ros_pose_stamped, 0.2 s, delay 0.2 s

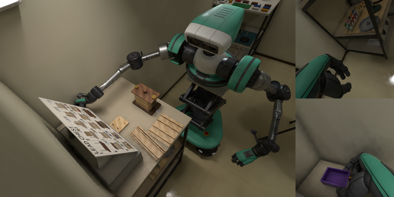R 796 -485 839, 68 11 -72, 11 -99 -4, 24, tips 15 20 124, 16 73 126, 6 45 63, -10 42 56, -22 42 51. L 306 409 607, 0 0 -100, -80 60 0, 13, tips 15 -33 124, 24 -61 125, 7 -61 125, -10 -40 66, -21 -39 60. Base. Camera 862 297 1672, -41 -48 -78, -67 74 -9
right_pose: {position: {x: 0.7960, y: -0.4846, z: 0.8387}, orientation: {x: -0.927, y: -0.044, z: -0.371, w: 0.040}}
right_gripper: {position: 0.0240}
right_thumb: {thumb_x: 0.0150, thumb_y: 0.0199, thumb_z: 0.1243}
right_index: {index_x: 0.0158, index_y: 0.0734, index_z: 0.1255}
right_middle: {middle_x: 0.0060, middle_y: 0.0446, middle_z: 0.0627}
right_ring: {ring_x: -0.0097, ring_y: 0.0421, ring_z: 0.0562}
right_little: {little_x: -0.0219, little_y: 0.0421, little_z: 0.0508}
left_pose: {position: {x: 0.3063, y: 0.4090, z: 0.6067}, orientation: {x: -0.445, y: 0.896, z: 0.000, w: 0.000}}
left_gripper: {position: 0.0132}
left_thumb: {thumb_x: 0.0147, thumb_y: -0.0326, thumb_z: 0.1242}
left_index: {index_x: 0.0238, index_y: -0.0607, index_z: 0.1250}
left_middle: {middle_x: 0.0065, middle_y: -0.0609, middle_z: 0.1249}
left_ring: {ring_x: -0.0097, ring_y: -0.0402, ring_z: 0.0660}
left_little: {little_x: -0.0213, little_y: -0.0395, little_z: 0.0597}
base: {forward: 0.0000, left: 0.0000, turn_left: 0.000}

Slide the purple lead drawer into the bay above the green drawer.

right_pose: {position: {x: 0.7616, y: -0.4820, z: 0.8543}, orientation: {x: -0.927, y: -0.044, z: -0.371, w: 0.040}}
right_gripper: {position: 0.0090}
right_thumb: {thumb_x: 0.0171, thumb_y: 0.0437, thumb_z: 0.1184}
right_index: {index_x: 0.0182, index_y: 0.0499, index_z: 0.1195}
right_middle: {middle_x: 0.0060, middle_y: 0.0447, middle_z: 0.0627}
right_ring: {ring_x: -0.0098, ring_y: 0.0423, ring_z: 0.0561}
right_little: {little_x: -0.0216, little_y: 0.0421, little_z: 0.0507}
left_pose: {position: {x: 0.3062, y: 0.4089, z: 0.6068}, orientation: {x: -0.445, y: 0.896, z: 0.000, w: 0.001}}
left_thumb: {thumb_x: 0.0147, thumb_y: -0.0326, thumb_z: 0.1239}
left_index: {index_x: 0.0244, index_y: -0.0614, index_z: 0.1253}
left_ring: {ring_x: -0.0097, ring_y: -0.0403, ring_z: 0.0660}
left_little: {little_x: -0.0212, little_y: -0.0394, little_z: 0.0597}
base: {forward: 0.0000, left: 0.0001, turn_left: 0.000}
